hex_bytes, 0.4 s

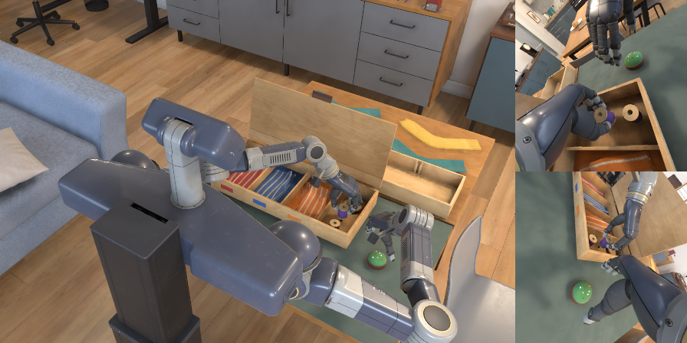R 354 1119 960, 12 99 5, -38 0 92, 96, tips 15 -10 124, 21 104 125, 4 104 125, -13 105 122, -28 103 103. L 269 1143 1122, 0 100 0, -97 0 25, 26, tips 15 -27 124, 21 -68 125, 4 -67 125, -13 -62 122, -27 -64 110. Base. Camera 1207, 0 66 75, 100 0 0

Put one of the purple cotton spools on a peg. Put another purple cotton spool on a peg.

80080080080080080000C80080080080080080080080080080080080080080080080980D888800800800E2F80081B8017FA7F08027FC8197FC800800800800800800800800800
